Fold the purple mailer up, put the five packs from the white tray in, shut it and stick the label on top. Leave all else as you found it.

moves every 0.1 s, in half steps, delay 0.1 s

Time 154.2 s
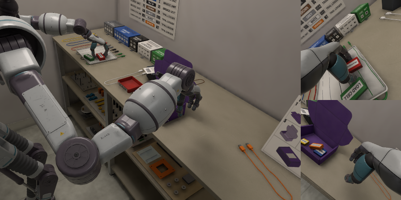C535 R552665469500600500568500574060t522518653i529598655m506598655e461644370 L419705675500600500412500453056t521480653i530404655m506404654e283640646

Lt500495500i500504500m500503500
Lt500493500i500505500m500505500
Li500505500
Lt500495500i500505500m500505500
Lt500496500i500505500m500505500
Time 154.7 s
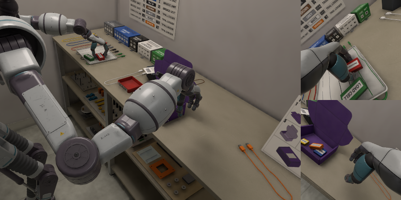C535 R552665469500600500568500574060t522518653i529598655m506598655e461644370 L419705675500600500412500453045t521474653i530409655m506408654e283640646

Li500505500m500505500
Lt501500500i500501500m499500500
Lt501494499i500503499m500500499
Lt501488498i499506499m500502499
Lt501485497i499509498m501504499
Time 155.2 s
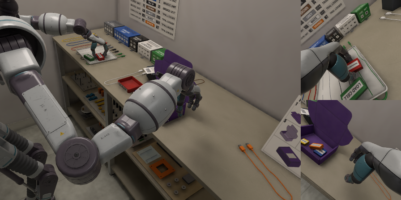C535 R552665469500600500568500574060t522518653i529598655m506598655e461644370 L419705675500600500412500453041t521473653i530412655m506411654e283640646

Lt501487497
Lt501487497i500511498m500506499
hold
hold
L500488500t501486497
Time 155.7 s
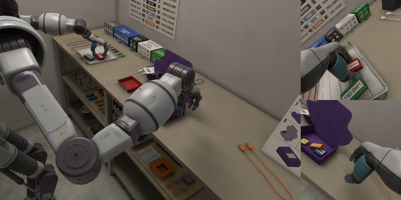C535 R552665469500600500568500574060t522518653i529598655m506598655e461644370 L419705675500600500412500453039t521471653i530412655m506412654e283640646

L500468500
L500436500
L500410498
L506390491500504500500
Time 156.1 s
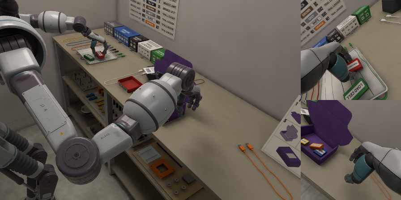C535 R552665469500600500568500574060t522518653i529598655m506598655e461644370 L419700675500600500412500453038t521471653i530413655m506412654e282638647

L512390479498508502500
L530404453498516502500
L546428430500524500500
L560460409500530500500e555522512
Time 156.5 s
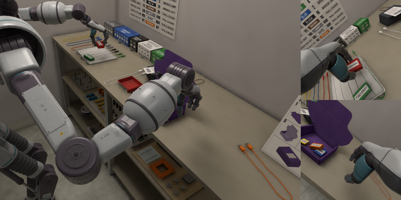C535 R552665469500600500568500574060t522518653i529598655m506598655e461644370 L421679670500600500409500458038t521471653i530413655m506412654e284633649

L566482400500534500500e565530510
L567496395498536500500
L566498398498536500500
L565500396498536500500
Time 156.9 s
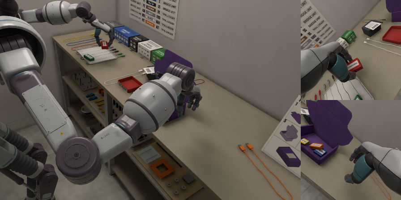C535 R552665469500600500568500574060t522518653i529598655m506598655e461644370 L434673651500600500402500479038t521471653i530413655m506412654e296639651

L567500395500536500500
L567498395500534500500
L567500395500534500500
L567500395500536500500e594526492
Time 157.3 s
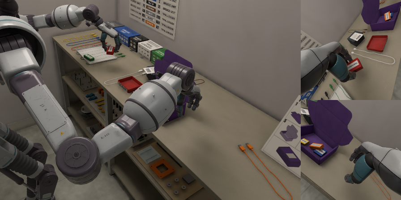C535 R552665469500600500568500574060t522518653i529598655m506598655e461644370 L447673631499600500400499504038t521471653i530413655m506412654e313647651

L565500396498536500500e596522490
L566498398498534498500e599520485
L565500396498534498500t500486498i500509498
L567500395500536500500
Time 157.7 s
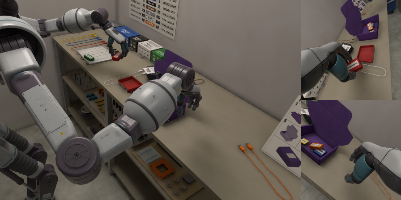C535 R552666469500600500568500574060t522518653i529598655m506598655e461644370 L461673610499600500404499528038t521471653i530413655m506412654e333652648

L567500395500536500500
L567500395500536500500
L566500398500534498500
L568498397500534498500
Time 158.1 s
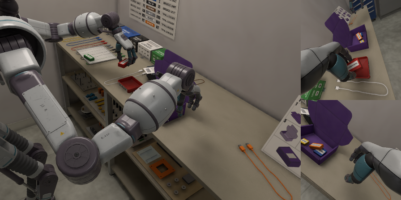C535 R552665469500600500568500574060t522518653i529598655m506598655e461644370 L475673589499600500414499551039t521471653i530413655m506412654e355655643

L568500399500534498500
L573502404500530500500e604494449
L579504413500524500500e602490446
L588506426500520500500e597488443
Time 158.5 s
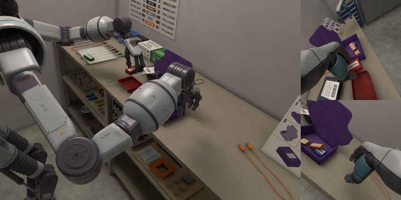C535 R552665469500600500568500574060t522518653i529598655m506598655e461644370 L489674569499600500428499570039t521471653i530413655m506412654e376656633

L591508435500516498500
L595508443500512498500
L594510447500508498500
L594514451500508498500
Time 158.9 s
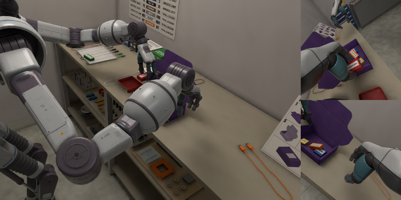C535 R552665469500600500568500574060t522518653i529598655m506598655e461644370 L507675555499600500437499578039t521471653i530413655m506412654e396653621

L587520457500506498500
L561532470500504498500
L530538486
L508528500
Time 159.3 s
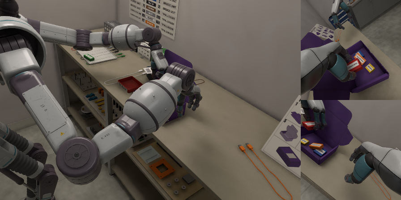C535 R552666469500600500568500574060t522518653i529598655m506598655e461644370 L524679546498600500441499581039t521471653i530413655m506412654e410650607

hold
hold
hold
hold
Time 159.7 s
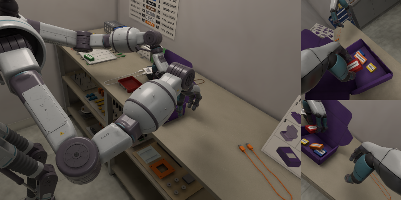C535 R552665470500600500568500574060t522518653i529598655m506598655e461644370 L525682546499600500441500581039t521471653i530413655m506412654e410652606

L501514496
L503528493
L501552494e495518493
L502566498
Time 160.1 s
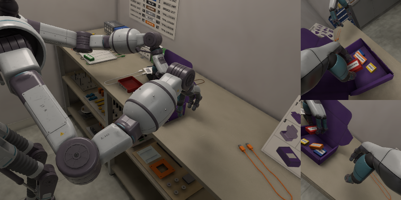C535 R552665469500600500568500574060t522518653i529598655m506598655e461644370 L525685545499600500441500581039t521471653i530413655m506412654e410653605

L500578500
L500576500
L500558500
L500538500
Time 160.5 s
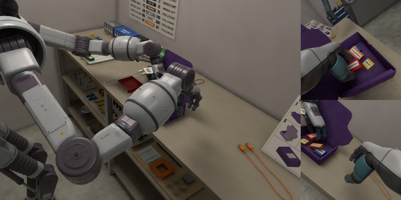C535 R552666469500600500568500574060t522518653i529598655m506598655e461644370 L525700545499600500441500581039t521471653i530413655m506412654e408659603

L500522500
L500514500
L500506500
hold
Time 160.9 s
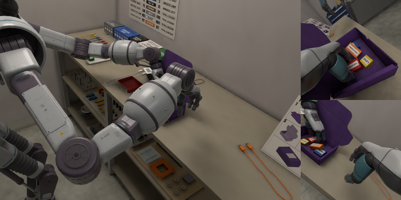C535 R552665469500600500568500574060t522518653i529598655m506598655e461644370 L525705545499600500441500581039t521471653i530413655m506412654e407662602

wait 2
Lt501493498i500504499m500502499
Lt500501500i500501500m500501500
Li500499500m500499500
hold
